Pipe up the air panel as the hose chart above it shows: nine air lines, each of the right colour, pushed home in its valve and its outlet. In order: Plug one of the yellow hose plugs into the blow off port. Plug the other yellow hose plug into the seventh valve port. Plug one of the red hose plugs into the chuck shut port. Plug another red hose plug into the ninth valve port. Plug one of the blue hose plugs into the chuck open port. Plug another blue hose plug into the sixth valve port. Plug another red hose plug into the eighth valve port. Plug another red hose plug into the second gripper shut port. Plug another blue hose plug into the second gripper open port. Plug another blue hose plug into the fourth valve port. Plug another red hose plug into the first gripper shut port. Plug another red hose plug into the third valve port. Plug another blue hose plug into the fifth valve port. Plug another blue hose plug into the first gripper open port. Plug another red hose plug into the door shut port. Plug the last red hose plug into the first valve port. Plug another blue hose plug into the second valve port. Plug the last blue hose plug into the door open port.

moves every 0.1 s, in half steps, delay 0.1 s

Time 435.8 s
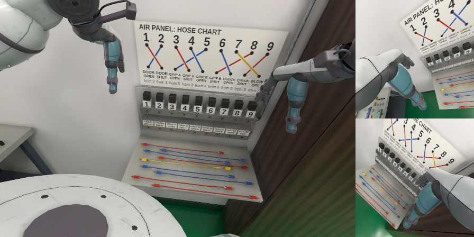C539 R570566342501600500485500599119t521486652i530630654m506630655e648586269 L454558367499600499514500401119t521514652i530370654m506370654e356549310

hold
Li499500500m500502500
Li497500500m500524498
Li494500500m500554482
Li493500499m502567454
Lm503550448
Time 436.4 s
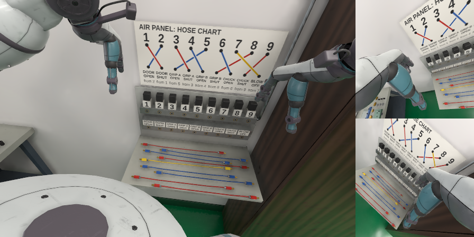C539 R570566342501600500485500599119t521486652i530630654m506630655e648586269 L454558367499600499514500401103t521514652i526371653m505409646e356549310

Lm502523462
Lm501506484
Lm500502492
Lm500500494
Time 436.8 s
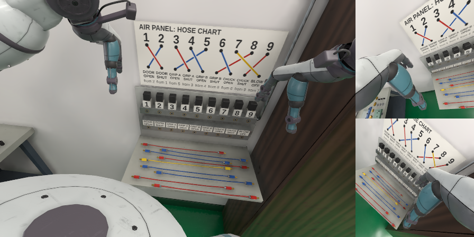C539 R570566342501600500485500599119t521486652i530630654m506630655e648586269 L454558367499600499514500401083t522514652i522375654m508445599e356549310

Ri499500500m500498500
Ri497500500m500476498
Ri494500500m501446482
Ri493500499m502432454
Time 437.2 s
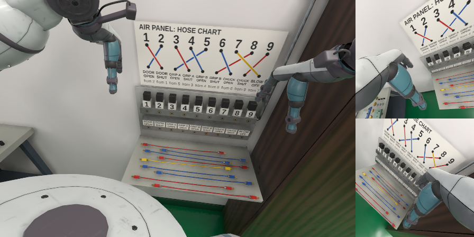C539 R570566342501600500485500599116t521486652i528629654m506616654e648586269 L454558367499600499514500401084t522514652i522375654m508445593e356549310

Rm502450448
Rm502477461
hold
Rm501498492
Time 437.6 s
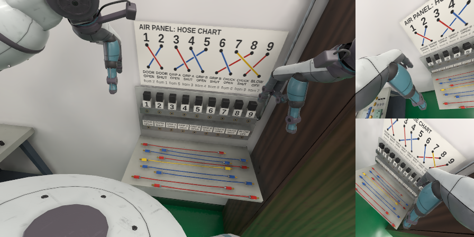C539 R570566342501600500485500599084t521486652i522626654m508555600e648586269 L454558367499600499514500401084t522514652i522375654m508445593e356549310

Rm500500494
R500496500 L500496500e503502506
R500488498e501484494 L500486498e506508517
R500474498e501470488 L500474498e509506525
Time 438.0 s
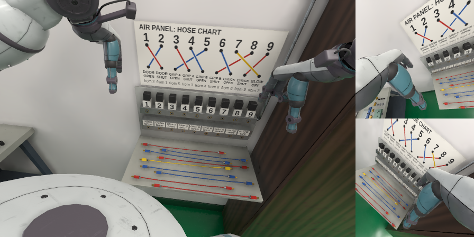C539 R570565342500600500485500599084t521486652i522625654m508555593e648586269 L454557367499600500514500401084t522514652i522375654m508445593e356549310

R500462498e500456484 L500464498e511496525
R500452498502500500500e500446482 L502452498e515486523
R502442498e498436480 L502442498502500502500e518478520
R502446498e498440482 L502446498e516476514
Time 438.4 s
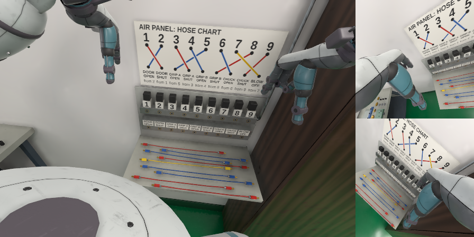C539 R570557342501600501485499599084t521486652i522625654m508555593e648577266 L454548367500600500514500401084t522514652i522375654m508445593e358549315

R500456498e500450486 L500456498e509474509
R500460498e501454488 L500460500e507470505
R500456500e500450486 L500456500e506466503
R500454498e500446482 L500452498e508466503
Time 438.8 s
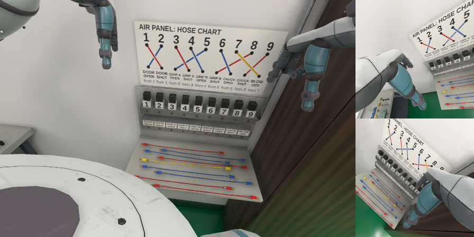C539 R571547341501600501485499599084t521486652i522625654m508555593e647565263 L454539367499600501514501401084t522514652i522375654m508445593e361543317

R500456498e500448482 L500454496e506468501
R500458498e500452482 L500458498e506468499
R500464498502500500500e500458484 L500466500e506472499
R500464498e502458484 L500464500e506472499
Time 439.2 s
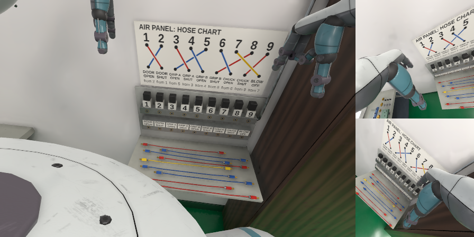C539 R571538341501600501485499599084t521486652i522625654m508555593e647554259 L454529366499600501514501401084t522514652i522375654m508445593e362536317

R502460500e502450482 L502460500e506470499
R502456500e502442478 L502456498502500500500e506464495
R500456498e501438474 L502458498e505464493
R500456498e499436470 L500456498e507464491
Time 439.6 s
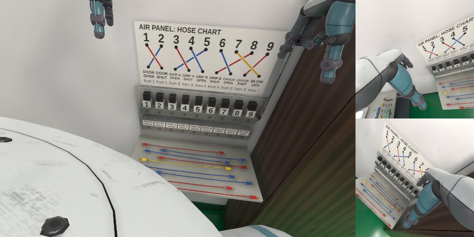C539 R571529341501600502485498599084t521486652i522625654m508555593e647543256 L454521366499600501514501401084t522514652i522375654m508445593e364530317

R500462500e499440472 L498462500e507470493
R500466502e499442472 L498468502e507474493
R498470504e499438470 L499472506e507476491
R499480506498500500500e499436468 L499482508498500500500e504478485
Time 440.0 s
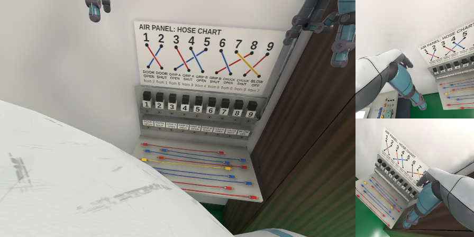C539 R571521341501600502485498599084t521486652i522625654m508555593e647530250 L454513366499600501514501401084t522514652i522375654m508445593e365523315

R499492506e499452476 L499496508e503490490
R499502506e499478488 L499506508498500500500
L499510506
R500502504
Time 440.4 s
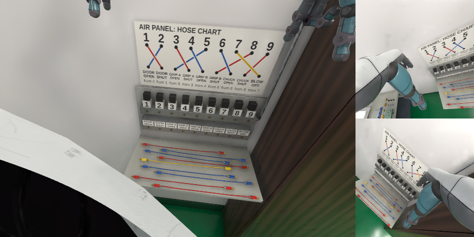C539 R570520342501600500485500599084t521486652i522625654m508555593e646519245 L454513367499600499514500401084t522514652i522375654m508445593e366521313

hold
L502494496500500500500
L501496494 B500501500
B499505500
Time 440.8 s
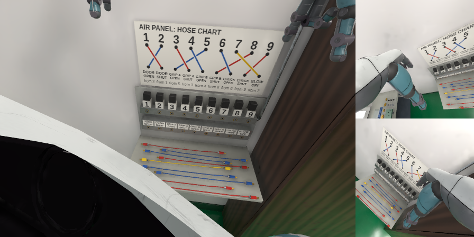C539 R570520342501600501485499599084t521486652i522625654m508555593e646520245 L454513368499600499514499401084t522514652i522375654m508445593e366522314

B499512500
B499519500
B499525499
B498529499
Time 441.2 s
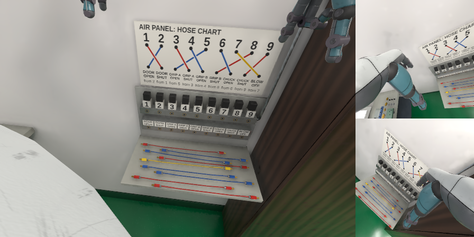C539 R566521341500600501485499599084t521486652i522625654m508555593e642520244 L450513367499600499514499401084t522514652i522375654m508445593e362521313

B498533499
B497536500
B497537500
B497536499
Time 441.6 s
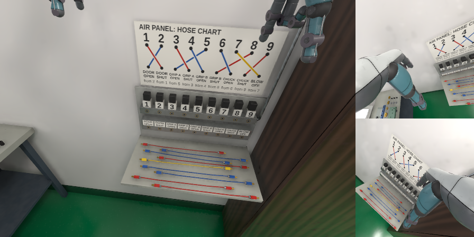C539 R552520338501600501485499599084t521486652i522625654m508555593e629520241 L435512363499600499514499401084t522514652i522375654m508445593e349521311

B498534499
B498532499
B498528500
B499523500
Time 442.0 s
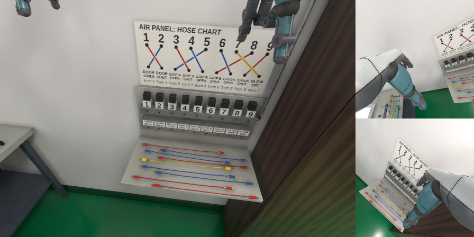C539 R538520335501600501485499599084t521486652i522625654m508555593e615520238 L421512360499600499514499401084t522514652i522375654m508445593e335521308

B499516500
B499510500
hold
hold
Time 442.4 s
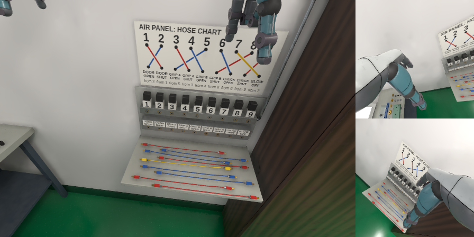C539 R532520333501600501485499599084t521486652i522625654m508555593e608520236 L415512359499600499514499401084t522514652i522375654m508445593e328521306

hold
hold
hold
hold
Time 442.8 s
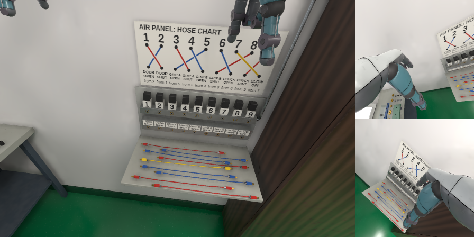C539 R533520333501600501485499599084t521486652i522625654m508555593e608520236 L417512359499600499514499401084t522514652i522375654m508445593e328521306

hold
R502502502
R509510505
R513518511500502500500
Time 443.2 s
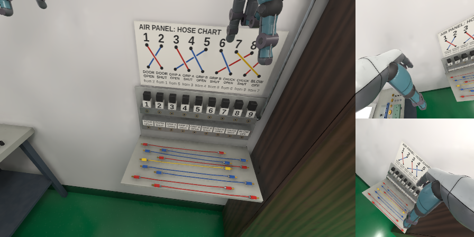C539 R532520334501600501485499599084t521486652i522625654m508555593e608520236 L416512359499600499514500401084t522514652i522375654m508445593e328521306

R516524514
R518530518498504502500
R521540522498504502500
R523550528498504500500e510540515 L500500500
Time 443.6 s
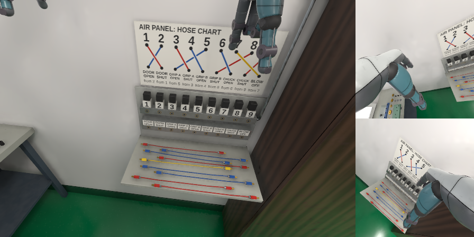C539 R536526337500600500487500599084t521486652i522625654m508555593e610525238 L416512359499600499514500401084t522514652i522375654m508445593e328521306

R524558532498504500500e510546517
R524566534498506500500e510552519
R522574536498506500500e511564525
R518580538498504500500e507570531
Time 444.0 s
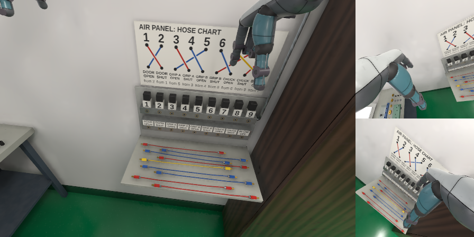C539 R541538343499600499491501600084t521486652i522625654m508555593e612535242 L416512359499600499514500401084t522514652i522375654m508445593e328522306

R512590539496502500500e504574536
R505596542496502498500e504578536
R497598543e498580540
R487602544498500498500e495582543 Le500498498
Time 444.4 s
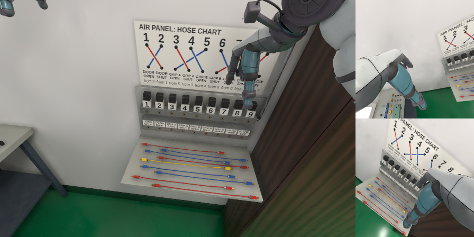C539 R543557352499600496493504600084t521486652i522625654m508555593e613551249 L416512359499600499514500401084t522514652i522375654m508445593e328522306

R476606541498500498500e487586550
R464608540498498496500e485588550
R454608539500496496500e478588553
R444604538500494496500e472586557
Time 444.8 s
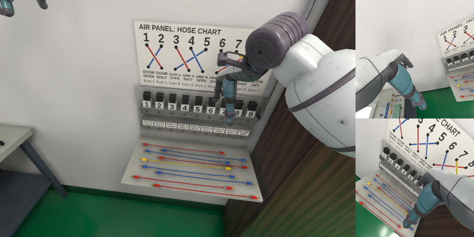C539 R538579360500600494492506599084t521486652i522625654m508555593e611569258 L416512359499600499514500401084t522514652i522375654m508445593e328521306

R431602536500494496500e466586560
R421598533502492496500
R415586529504490496500
R406584522504488496500
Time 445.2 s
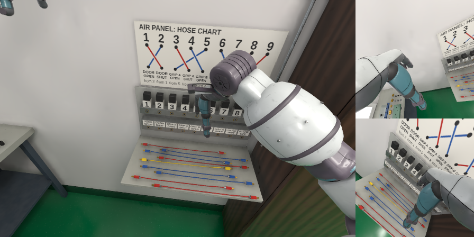C539 R524599368503600494487506599084t521486652i522625654m508555593e604586271 L416512359499600500514500401084t522514652i522375654m508445593e328521306

R399578517506488495500e450568558
R395568516508488495500e448560556
R392560510508486495500e444558554
R392552506508486497500e439554553
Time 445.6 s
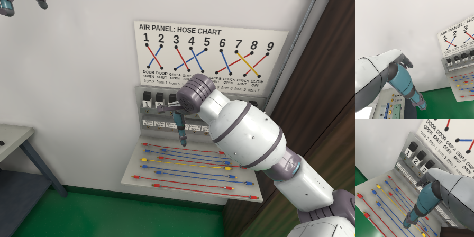C539 R503615372507600497479504598084t521486652i522625654m508555593e593601283 L416512359499600499514499401084t522514652i522375654m508445593e328522306

R391546500508486497500e441550549
R395538497510486497500e441544547
R399530495510486497500e443538545
R404526490510488497500e444534540
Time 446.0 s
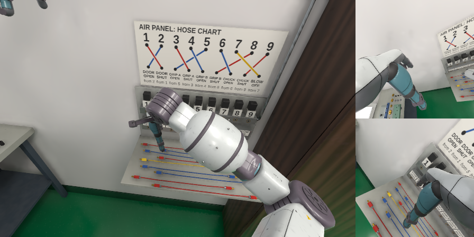C539 R482624372509599504469499595084t521486652i522625654m508555593e581612294 L416512359499600499514500401084t522514652i522375654m508445593e328521306

R410520488510488499500e448530536
R418514489510490499500e451524532
R428512488508490499500e457520527
R438508489506490499500e462516522
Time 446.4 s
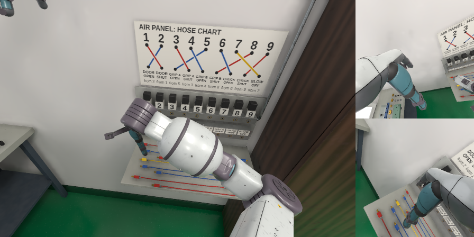C539 R464628371511599511462494592084t521486652i522625654m508555593e569618302 L416512359499600499514499401084t522514652i522375654m508445593e328522306

R446508488506492499500e468514518
R457504491506494499500e473510515
R467502492504496502500e481508510
R477502494502496502500
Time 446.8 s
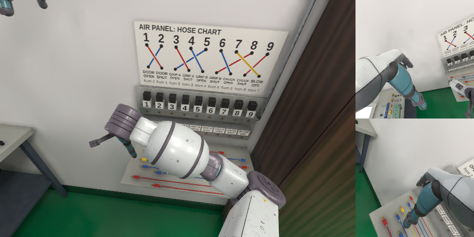C539 R453629369511598516457490590084t521486652i522625654m508555593e562621306 L416512359499600499514500401084t522514652i522375654m508445593e328521306

R490502497
hold
hold
hold
